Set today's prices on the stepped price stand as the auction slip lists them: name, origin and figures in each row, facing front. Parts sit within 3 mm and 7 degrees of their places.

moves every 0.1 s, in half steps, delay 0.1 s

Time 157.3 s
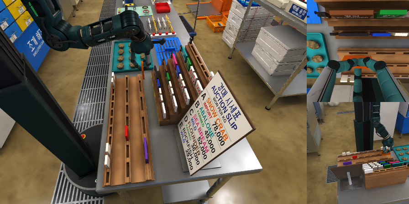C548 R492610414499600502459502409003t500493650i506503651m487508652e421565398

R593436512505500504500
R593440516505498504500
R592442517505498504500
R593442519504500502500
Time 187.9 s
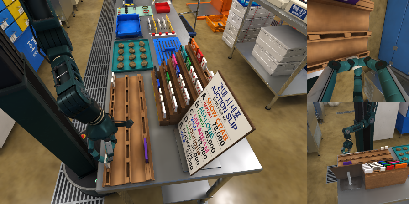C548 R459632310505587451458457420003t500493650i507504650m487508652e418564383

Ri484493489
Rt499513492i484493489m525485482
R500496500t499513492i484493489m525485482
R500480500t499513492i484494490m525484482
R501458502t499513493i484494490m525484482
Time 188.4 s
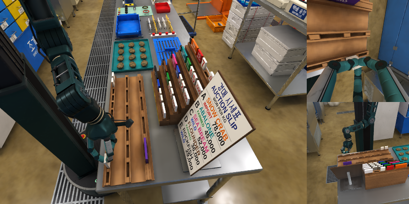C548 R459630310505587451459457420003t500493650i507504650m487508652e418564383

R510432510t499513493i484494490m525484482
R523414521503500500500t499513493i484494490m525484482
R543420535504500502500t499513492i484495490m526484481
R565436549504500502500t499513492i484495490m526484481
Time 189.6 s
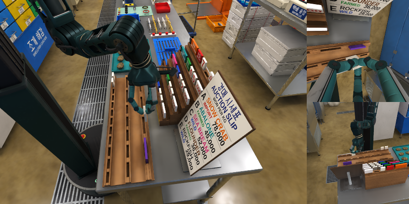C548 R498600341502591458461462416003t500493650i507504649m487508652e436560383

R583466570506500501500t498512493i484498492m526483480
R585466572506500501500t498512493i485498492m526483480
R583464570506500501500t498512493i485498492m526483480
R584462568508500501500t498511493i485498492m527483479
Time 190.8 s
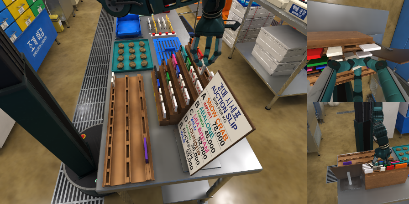C548 R550585379497594466462468413003t500494650i506504649m487508652e479530390

R527508500
hold
R499500498
hold
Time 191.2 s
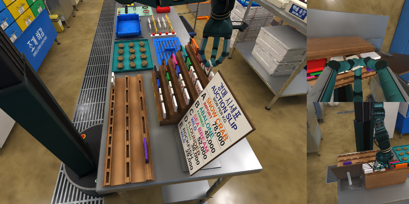C548 R553586379498594467462468413003t500494650i506504649m487508652e482526390

hold
hold
R502508499500500497500
R500514497499502498500
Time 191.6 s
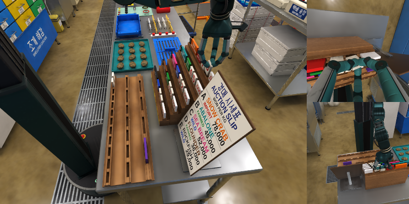C548 R553587379499594467462469413003t500494650i506504649m487508652e482527390

R500510493
R500502490
R500504497490500497500
R500510507480500497500
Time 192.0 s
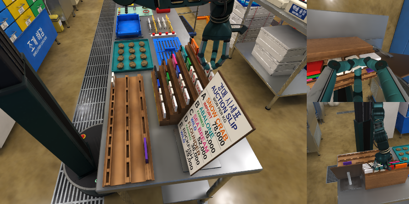C548 R553589377499593464460467414003t500494650i506504649m487508652e481527390

R499516516473500497500
R499516516473500497500
R497512510483500497500
R500504503
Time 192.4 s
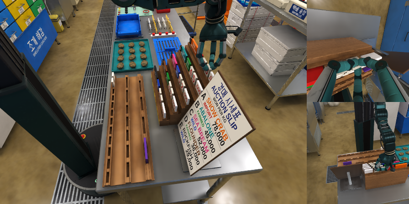C548 R553591380500586450460454421003t500494650i506504649m487508652e480530396

R500500500499500498500
hold
hold
Rt500513492
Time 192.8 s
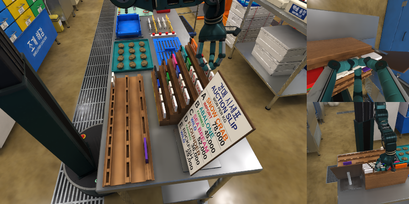C548 R553591380501586449459454421003t500494650i506504649m487508652e479530396

Rt500507496i490494493m518489489
Rt500495500i502501499m505497496
Rt500486503i511506503m496502500
Rt500485503i513507504m495503500
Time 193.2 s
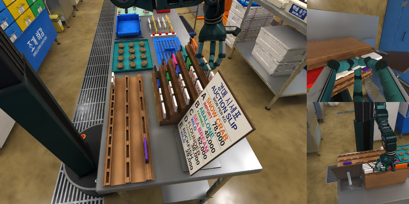C548 R553591380501586449459454421009t500489650i509505649m486508652e479530396

Rt500486503i513507504m495503501
R500500500t500495501i506504502
Rt500500499i501501500m499501500
R500498500t500502500
R499484498t500502500
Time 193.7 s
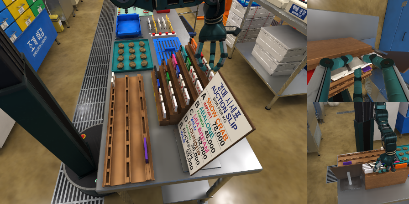C548 R553591380501586449459454421028t500478652i520511653m481511653e479530396

R497466500
R487454499
R474452499501500502500t500499500i501500500m499501500
R452470495504500502500
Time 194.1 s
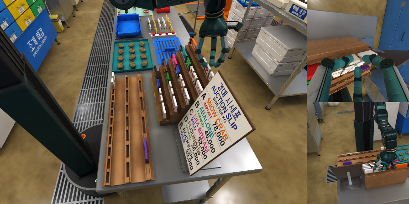C548 R552584380501586449459454421027t500479653i519511653m481511652e477533396

R430494489507500500500t500497500i502501500m498501500
R411514486512500499500t500492500i506504500m494504500
R399522487514500499500t500487500i511506500m489506500
R391526486517500500500t500484500i514508500m486508500
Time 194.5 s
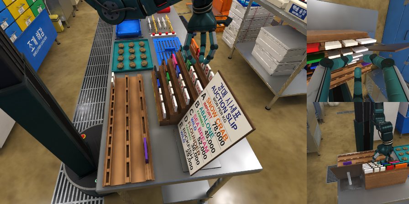C548 R537583378502589455460460418036t500473653i522513653m478513652e463547393

R389528484517500500500t500483500i516509500m484509500
R392524484514502499500t500482500i517510500m483510500
R402520487513502501500t500482500i517510500m483510500
R427516491508500501500
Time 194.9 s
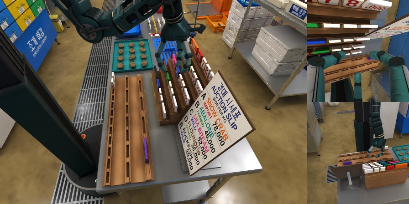C548 R514588375504594466459470414078t500452653i541524653m459523653e444558391

R452512495506500501500
R476508498
hold
hold
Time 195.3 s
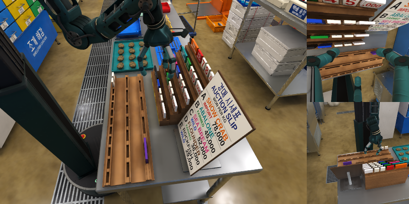C548 R505590375504595469459473413098t500443653i550529653m450529653e439560391

hold
hold
hold
hold
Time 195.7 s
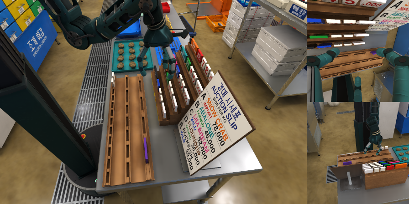C548 R505590374504595469459473413099t500443653i550529653m450529653e439560391

hold
hold
hold
hold
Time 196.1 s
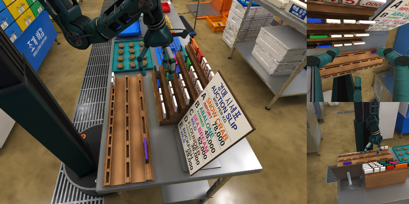C548 R505590374504595469459473413099t500443653i550529653m450529653e439560391

hold
hold
hold
hold
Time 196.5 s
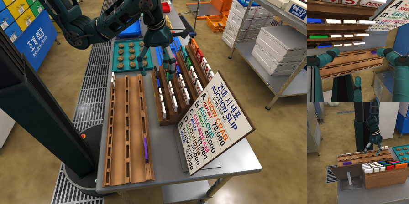C548 R505590374504595469459473413099t500443653i550529653m450529653e439560391

done
